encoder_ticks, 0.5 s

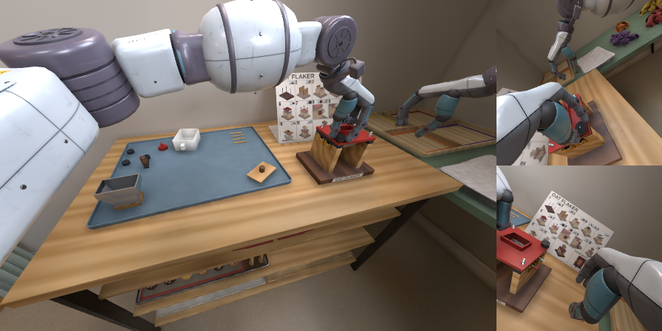R joints 138 89 -87 100 90 -61 7, 704 -590 166, 11 5 -99, 99 11 11, 45, tips 22 25 153, 29 90 155, 6 91 154. L joints 138 4 -87 84 100 -58 3, 676 -335 166, 0 0 -100, -20 98 0, 0, tips 4 -43 153, 40 -70 155, 9 -54 87. Torso joints 280. Camera 263 -9 401, 78 -8 -62, -11 -99 0
3618,3057,1061,3191,3077,1349,2124,45,22,25,153,29,90,155,6,91,154,3616,2096,1055,3006,3182,1393,2082,0,4,-43,153,40,-70,155,9,-54,87,280

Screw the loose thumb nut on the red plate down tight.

3618,3057,1062,3191,3077,1348,2124,45,22,24,153,29,90,155,6,91,154,3616,2096,1055,3006,3182,1393,2081,17,21,-31,154,23,-82,155,9,-54,87,280
